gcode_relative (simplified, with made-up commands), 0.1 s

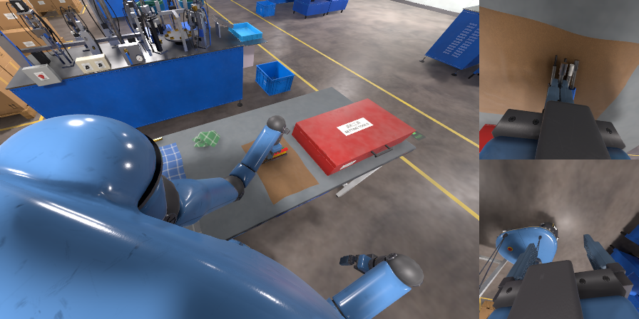R 342 -353 747, 0 0 -100, 0 -100 0, 94. L 602 172 838, 4 -1 -100, 55 83 1, 7. Base. Head 32 55. Camera 92 38 1520, 49 30 -82, 53 -85 0

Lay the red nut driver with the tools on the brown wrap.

T2 G91 G1 X0.3 Y0.0 Z-1.4 A0.0 B0.0 C0.0 S3.7
